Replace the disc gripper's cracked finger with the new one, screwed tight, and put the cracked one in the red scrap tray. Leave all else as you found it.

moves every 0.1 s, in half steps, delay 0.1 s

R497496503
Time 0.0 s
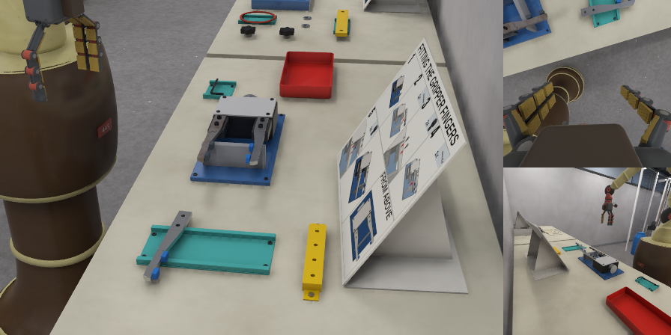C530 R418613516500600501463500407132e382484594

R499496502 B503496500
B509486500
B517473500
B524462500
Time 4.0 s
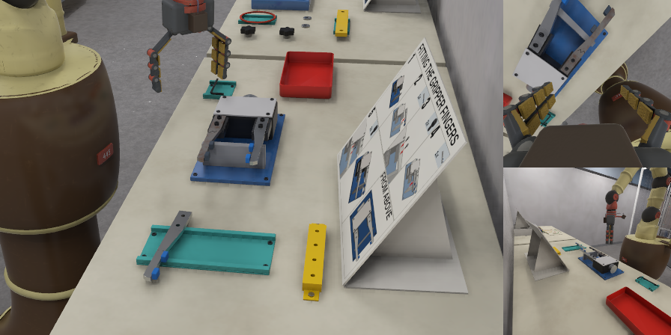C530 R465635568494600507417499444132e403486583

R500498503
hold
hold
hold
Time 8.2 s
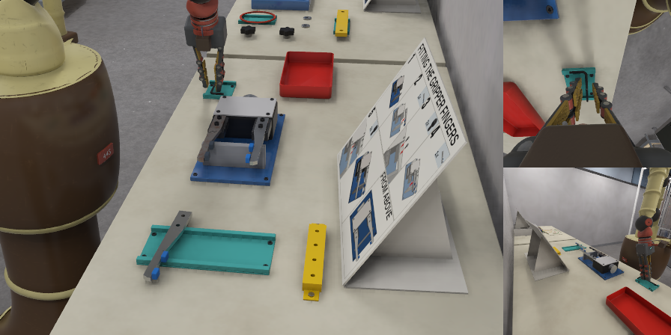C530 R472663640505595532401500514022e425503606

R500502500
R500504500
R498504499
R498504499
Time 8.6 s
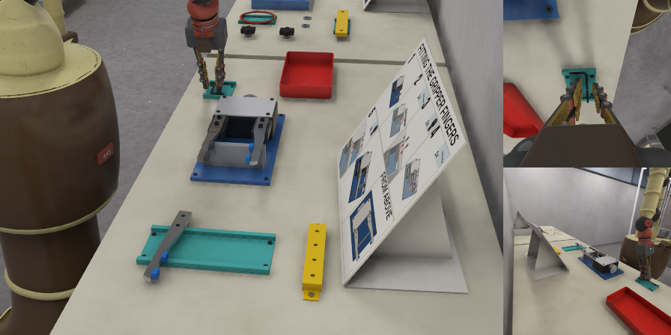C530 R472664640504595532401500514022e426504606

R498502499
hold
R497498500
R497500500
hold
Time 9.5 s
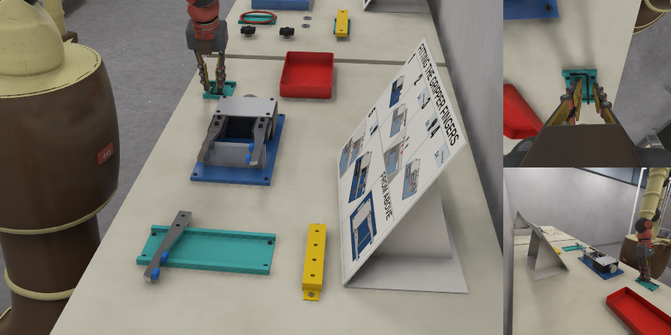C530 R472666641505595532401500514022e427505606

R497498500
R496498499
hold
hold
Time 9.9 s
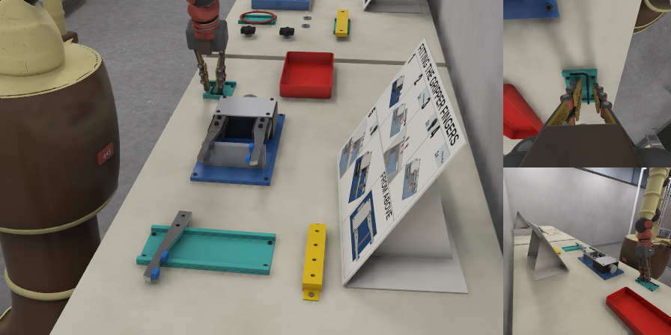C530 R472666641505595531401500514022e427505606

R497496500
hold
hold
R497496497
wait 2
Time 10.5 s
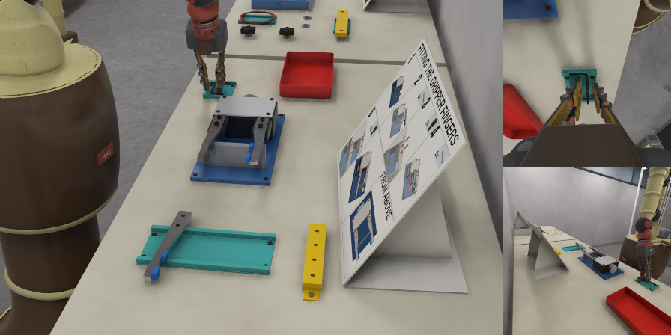C530 R472665641505595532401500514022e427505606

R497498500500500500490
R496498499500500500478
hold
hold
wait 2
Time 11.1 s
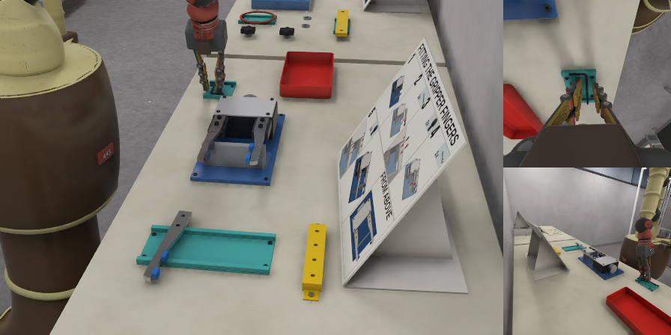C530 R472665640504595532401500514021e427505606

hold
hold
hold
hold
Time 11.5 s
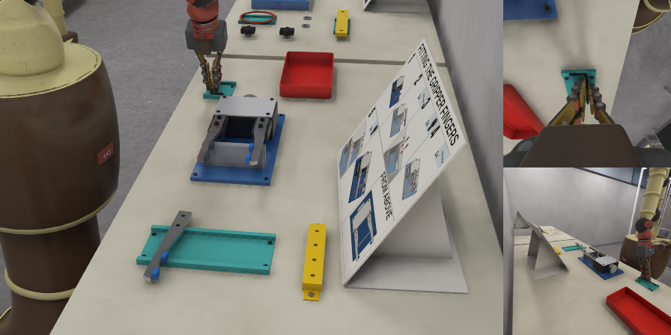C530 R472665640504595532401500514005e427505606

hold
hold
hold
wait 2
R497480500
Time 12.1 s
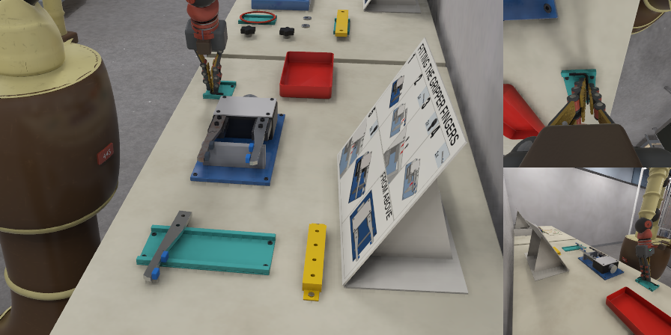C530 R472665640504595532401500514004e427505606

R498460499
R497438497498500499500
R495422493497498500500
R497408485492492501500
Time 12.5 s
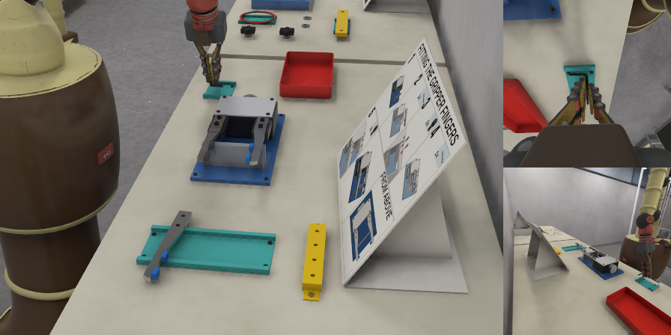C530 R472658640505595531401501515004e422499605

R502402473487488503500
R505406460485488503500
R505412447485486503500
R505424440483482502500
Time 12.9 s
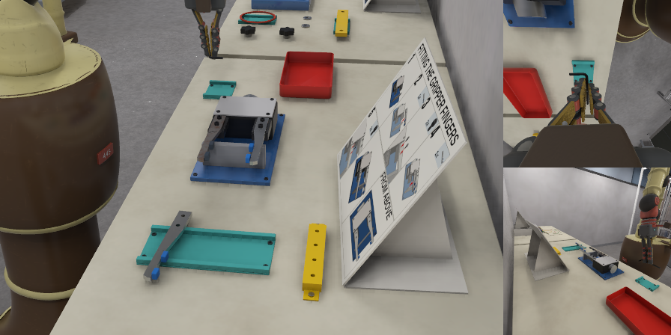C530 R472639635503597525400501508004e411487602

R506434435482478500500
R508444427480474499500
R510450418481474498500
R509456410483474499500
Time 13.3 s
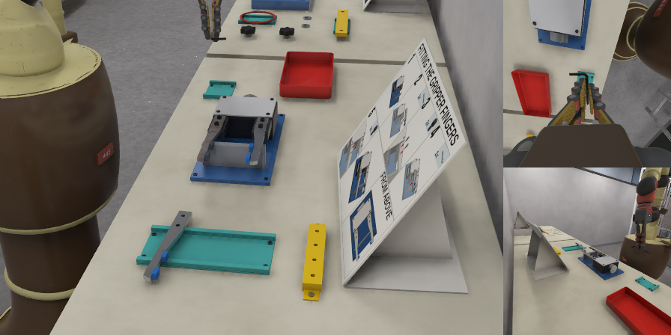C530 R474624621501599513400502492004e402481597

R509462407483476499500
R508474424486482499500
R505486447490486500500
R502494473
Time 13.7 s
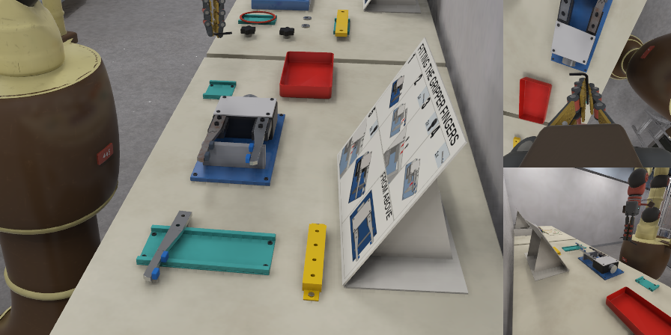C530 R477617604501600503403502476004e397480594

hold
hold
R496496499498500499500
hold
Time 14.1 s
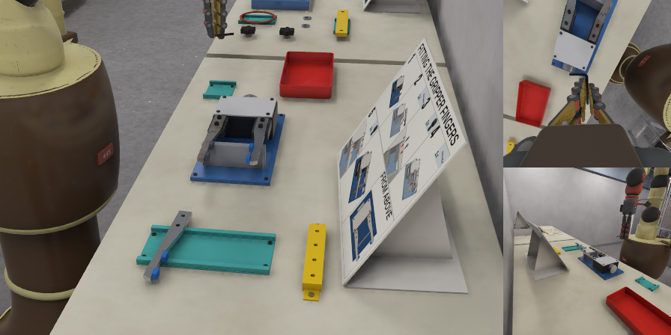C530 R477617600500600501404501473004e397480593

hold
R506500492500500497500
R518502484499498494500
R529504477500496490500
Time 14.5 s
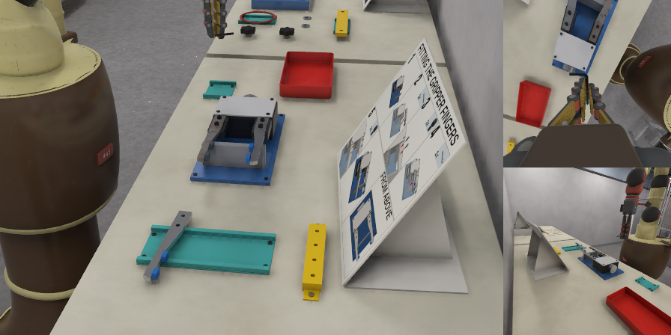C530 R478617600502600500404502473004e397480593

R540506470500496487500
R547508461498494483500
R553508451498494477500
R561508439496494473500
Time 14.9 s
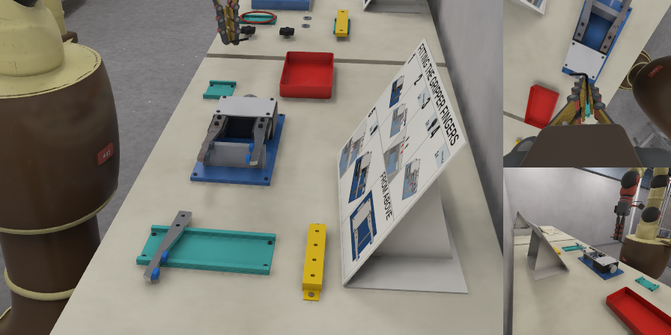C530 R486619594510600500405509469004e401481592

R565506430492492472500
R565504421489492473500
R563504417489492473500
R557504412486492473500
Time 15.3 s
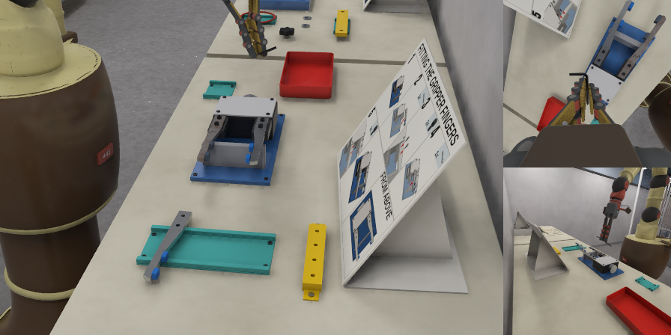C530 R501621579528596497410525463004e406483589

R552502408483494473500
R547500402480494474500
R540500398479496475500
R529498408481496479500
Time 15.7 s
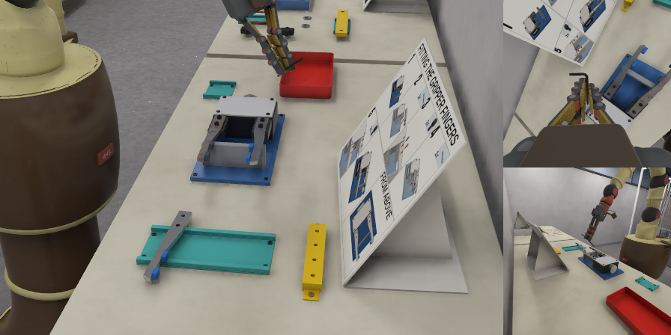C530 R513623560545589490418537456004e411486583

R520496418483496483500
R516494420484498485500
R511494424483500486500
R507494425482500488500
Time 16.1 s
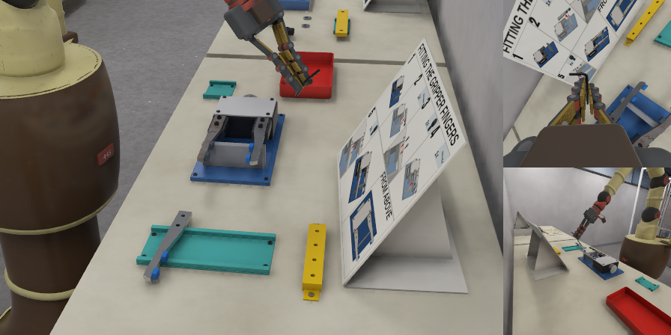C530 R519624543557580481425541449004e413491579

R502494424480498486500
R502494416476494485500
R502496409470490486500
R501498408466488488500
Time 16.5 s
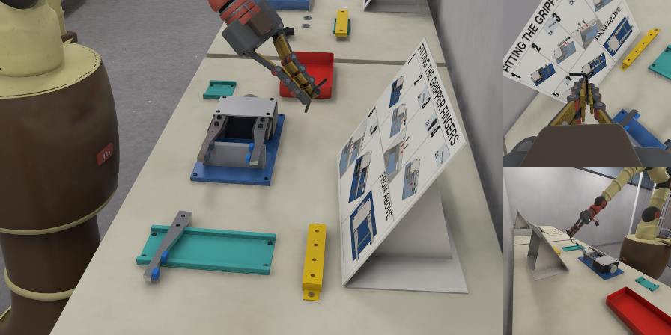C530 R521624527565571472430540441004e405506578

R497496412465486489500
R492496421465484489500
R490496427465484489500
R486496435465486489500
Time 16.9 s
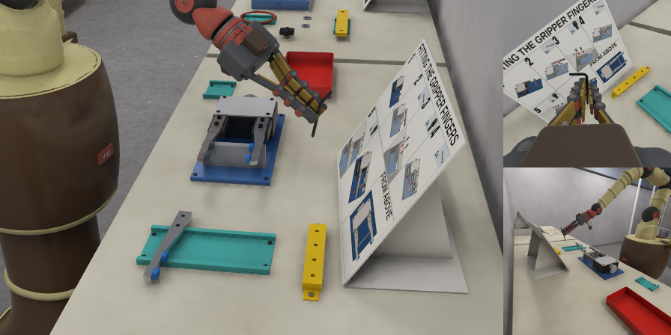C530 R522624509573558464440529425004e404515574

R485494439465486489500
R484492450469486490500
R485492459474488491500
R485494467477492494500
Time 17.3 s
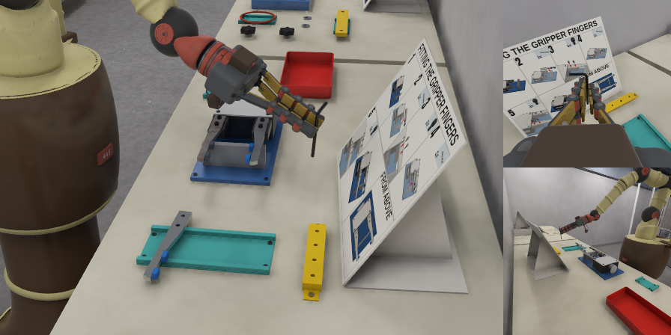C530 R519624496581543461451514414004e404521569

R487494474481494495500
R490496484485494496500
R493496489490496497500e507508485
R495496493494498498500
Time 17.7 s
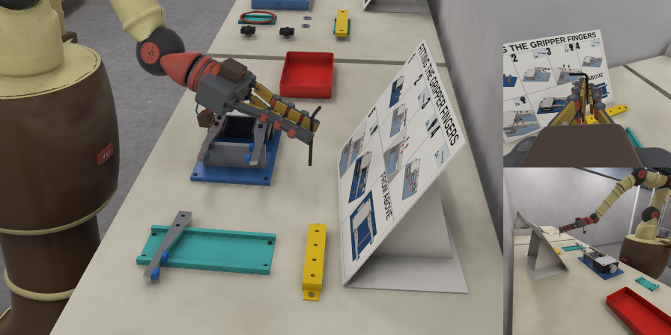C530 R517623490585535460456504410004e404524566

hold
hold
hold
R497496503
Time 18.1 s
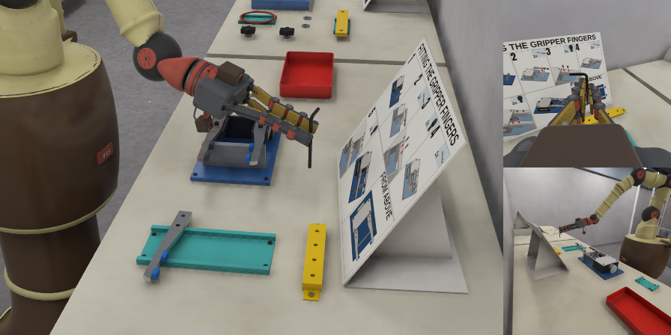C530 R517623489586532460457501410004e404525565

hold
R500506500
R504522498
R505542497
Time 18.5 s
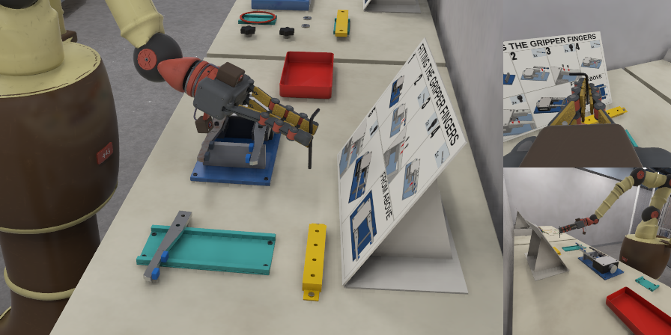C530 R517625489586532460457501410004e405525565

R507558495
R509566495
R511568493
R508562494
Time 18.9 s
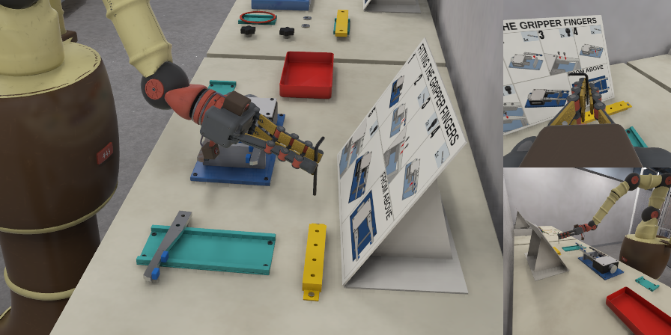C530 R520638488586532460458501409004e410533560

R505550497
R503534500
R500514503
hold
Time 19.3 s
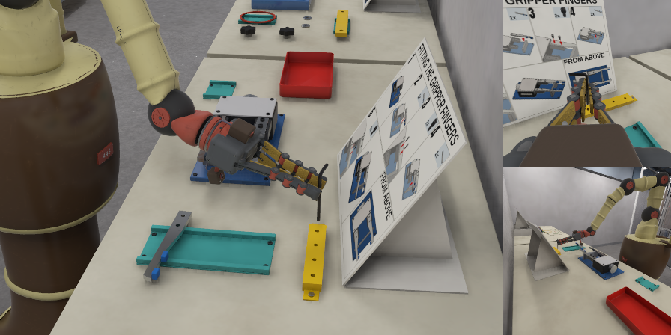C530 R521648486586532460457501410004e416541555

hold
hold
hold
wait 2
R499496504
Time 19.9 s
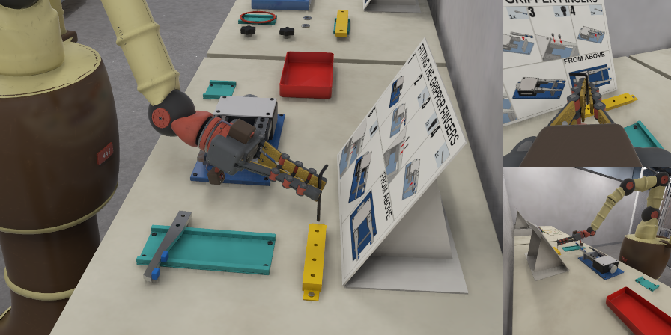C530 R521648487586532460457501410004e416541555

hold
hold
hold
R497504500
R494512501
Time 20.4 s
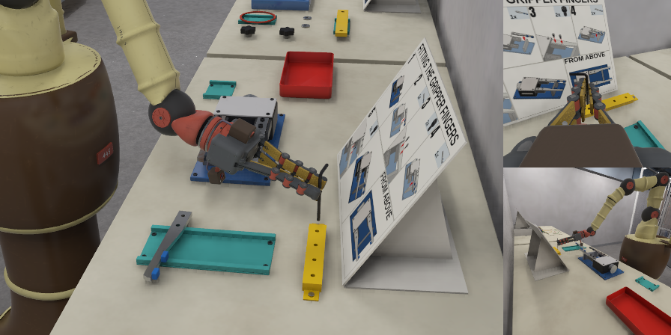C530 R521648487586532460457501410004e416541555

R493516502
R493514502
R496508502
hold
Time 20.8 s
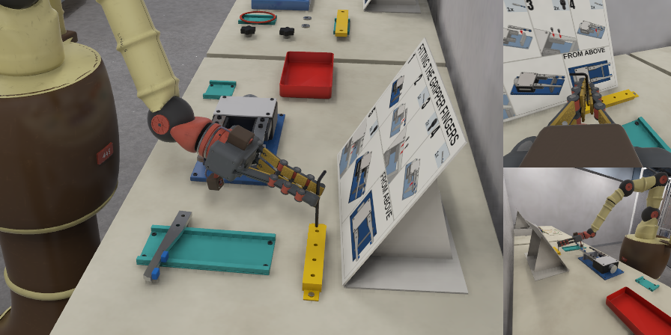C530 R520652487586532460457501410004e417544554

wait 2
R497496500
hold
R498496499
R500498497
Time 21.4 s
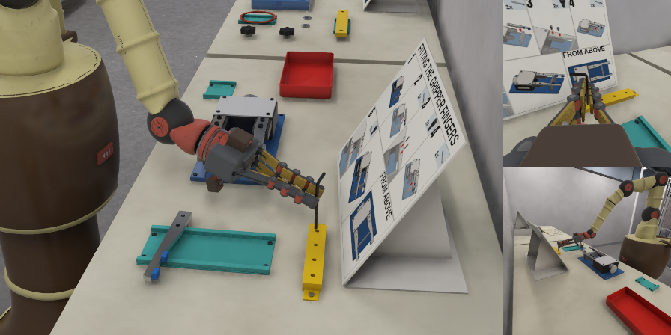C530 R520653487586532460457501410004e417544554

hold
hold
hold
R497498503
R497500503
